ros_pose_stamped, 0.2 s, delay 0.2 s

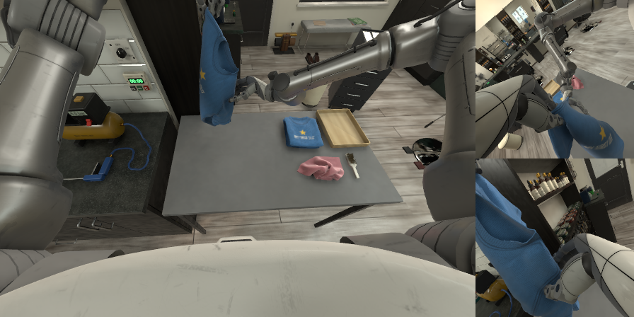R 675 -7 289, -6 91 -41, 100 7 0, 37, tips 14 24 134, 25 78 135, 7 77 135, -12 78 131. L 701 46 522, 0 0 -100, 26 97 0, 0, tips 17 -44 135, 24 -56 136, 8 -55 136, -11 -52 132. Base. Camera 128 -4 680, 54 -3 -84, -5 -100 0
right_pose: {position: {x: 0.6748, y: -0.0065, z: 0.2891}, orientation: {x: -0.573, y: -0.612, z: -0.372, w: 0.398}}
right_gripper: {position: 0.0370}
right_thumb: {thumb_x: 0.0142, thumb_y: 0.0243, thumb_z: 0.1344}
right_index: {index_x: 0.0247, index_y: 0.0776, index_z: 0.1353}
right_middle: {middle_x: 0.0066, middle_y: 0.0774, middle_z: 0.1355}
right_ring: {ring_x: -0.0116, ring_y: 0.0781, ring_z: 0.1315}
left_pose: {position: {x: 0.7008, y: 0.0464, z: 0.5220}, orientation: {x: -0.132, y: -0.991, z: -0.001, w: 0.000}}
left_gripper: {position: 0.0000}
left_thumb: {thumb_x: 0.0173, thumb_y: -0.0435, thumb_z: 0.1350}
left_index: {index_x: 0.0242, index_y: -0.0560, index_z: 0.1362}
left_middle: {middle_x: 0.0077, middle_y: -0.0549, middle_z: 0.1362}
left_ring: {ring_x: -0.0111, ring_y: -0.0518, ring_z: 0.1316}
base: {forward: 0.0000, left: 0.0000, turn_left: 0.000}

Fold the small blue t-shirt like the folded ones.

right_pose: {position: {x: 0.6742, y: -0.0064, z: 0.2890}, orientation: {x: -0.573, y: -0.612, z: -0.372, w: 0.398}}
right_gripper: {position: 0.0335}
right_thumb: {thumb_x: 0.0152, thumb_y: 0.0283, thumb_z: 0.1344}
right_index: {index_x: 0.0247, index_y: 0.0766, index_z: 0.1353}
right_middle: {middle_x: 0.0066, middle_y: 0.0754, middle_z: 0.1355}
right_ring: {ring_x: -0.0116, ring_y: 0.0761, ring_z: 0.1315}
left_pose: {position: {x: 0.7006, y: 0.0462, z: 0.5223}, orientation: {x: -0.132, y: -0.991, z: -0.001, w: 0.000}}
left_thumb: {thumb_x: 0.0203, thumb_y: -0.0692, thumb_z: 0.1240}
left_index: {index_x: 0.0218, index_y: -0.0397, index_z: 0.1298}
left_middle: {middle_x: 0.0057, middle_y: -0.0458, middle_z: 0.1322}
left_ring: {ring_x: -0.0111, ring_y: -0.0525, ring_z: 0.1315}
